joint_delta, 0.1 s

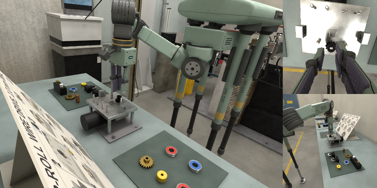R joints 64 111 -72 112 -64 98 44, 640 -19 137, 1 0 -100, 16 -99 0, 22. Torso joints 618. Base. Camera 958 459 390, -60 -68 -43, -77 63 9

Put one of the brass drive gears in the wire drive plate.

R497517521502505473560537 B500500500
